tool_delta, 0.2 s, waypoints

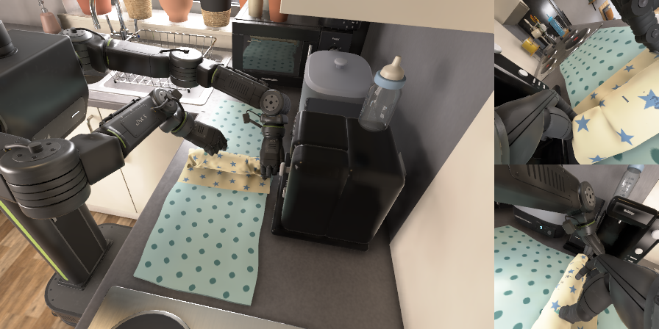R -79 529 626, 10 93 35, 98 -2 -21, 34, tips 13 7 105, 12 71 105, 5 37 62, -8 34 56, -18 33 50. L 68 594 578, 0 100 0, 8 0 100, 0, tips 12 -33 106, 14 -43 105, 5 -38 52, -9 -36 47, -18 -35 43. Camera 615, 2 69 72, 100 -3 0

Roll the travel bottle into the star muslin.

R511525509502501503501t500500500i500501500m500500500r500500500l500500499 L500500500t503477490i504518491m500500500r500501501l501501501
